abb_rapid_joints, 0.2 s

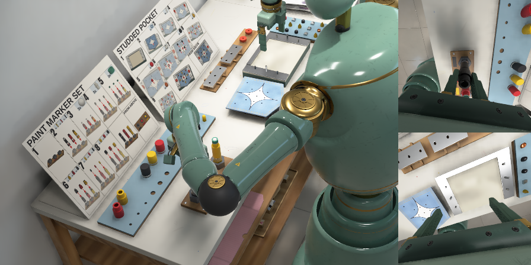R joints 103 54 -90 115 126 -110 96, 466 -242 144, 0 0 -100, 0 -100 0, 110. L joints 111 90 -103 132 122 -107 158, 354 383 126, 0 0 -100, 99 -13 0, 28. Torso joints 250. Base. Camera -441 1212 1379, 48 -54 -69, -81 -58 -11
T_ROB_R: MoveAbsJ [102.5,54.3,-90.4,114.8,126.0,-109.8,95.9], vmax, fine, tool0;
T_ROB_R: g_MoveTo 110.0;
T_ROB_L: MoveAbsJ [111.5,90.1,-102.7,132.0,122.1,-106.7,158.4], vmax, fine, tool0;
T_ROB_L: g_MoveTo 27.6;
Set_torso [249.9];
Set_base [0.0,0.0,0.0];

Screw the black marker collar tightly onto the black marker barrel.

T_ROB_L: g_MoveTo 23.2;
Set_base [0.1,0.0,0.0];
